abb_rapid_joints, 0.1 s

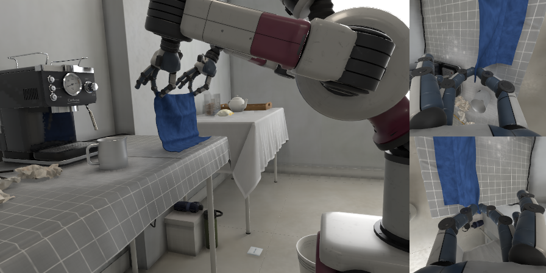R joints 140 57 99 90 -79 -78 30, 764 -292 950, 40 35 -85, 91 -1 42, 0, tips 0 -9 145, 23 78 145, 0 7 148, -23 78 145. L joints 148 15 91 81 90 79 -114, 765 -24 951, 42 -19 -89, -91 0 -42, 0, tips 0 5 145, 23 -85 142, 0 -10 147, -23 -78 145. Torso joints 14. Camera 245 823 948, 39 -91 -16, -92 -39 -5
T_ROB_R: MoveAbsJ [140.2,57.4,99.3,89.7,-79.2,-78.3,30.1], vmax, fine, tool0;
T_ROB_R: g_MoveTo 0.0;
T_ROB_R: Set_thumb [0.0,-8.8,145.0];
T_ROB_R: Set_index [23.0,78.0,145.3];
T_ROB_R: Set_middle [0.0,7.4,147.8];
T_ROB_R: Set_ring [-23.0,77.8,145.0];
T_ROB_L: MoveAbsJ [147.5,14.6,90.7,81.0,89.6,78.6,-114.1], vmax, fine, tool0;
T_ROB_L: g_MoveTo 0.0;
T_ROB_L: Set_thumb [0.0,5.0,144.9];
T_ROB_L: Set_index [23.0,-84.8,142.5];
T_ROB_L: Set_middle [0.0,-10.3,147.4];
T_ROB_L: Set_ring [-23.0,-77.7,145.2];
Set_torso [14.0];

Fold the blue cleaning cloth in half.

T_ROB_R: MoveAbsJ [137.2,55.4,97.6,86.1,-81.4,-72.3,26.9], vmax, fine, tool0;
T_ROB_R: Set_thumb [0.0,17.6,129.1];
T_ROB_R: Set_index [23.0,77.9,145.4];
T_ROB_R: Set_middle [0.0,-33.0,119.6];
T_ROB_R: Set_ring [-23.0,77.5,145.1];
T_ROB_L: MoveAbsJ [144.5,13.4,88.6,77.2,86.0,74.1,-116.5], vmax, fine, tool0;
T_ROB_L: g_MoveTo 0.5;
T_ROB_L: Set_thumb [0.0,-21.8,128.5];
T_ROB_L: Set_index [23.0,-84.7,142.6];
T_ROB_L: Set_middle [0.0,30.4,119.8];
T_ROB_L: Set_ring [-23.0,-78.0,145.2];
